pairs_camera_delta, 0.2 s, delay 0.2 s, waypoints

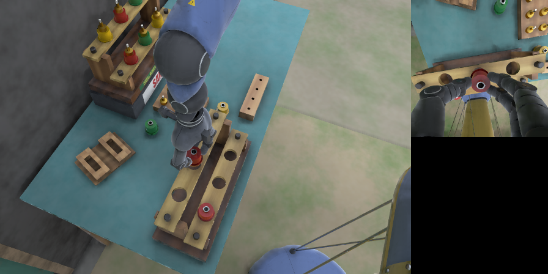R -32 44 800, 1 48 88, 58 -72 39, 28, tips 0 -26 176, 15 25 178, -15 24 178. Base. Camera 944, 2 -50 -86

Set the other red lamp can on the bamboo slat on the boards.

position x=-1 y=+0 z=+0 grip=-14 thumb thumb_x=+0 thumb_y=+22 thumb_z=-8 index index_x=+0 index_y=-18 index_z=-6 middle middle_x=+0 middle_y=-17 middle_z=-5 | base forward=+0 left=+0 turn_left=+0.1
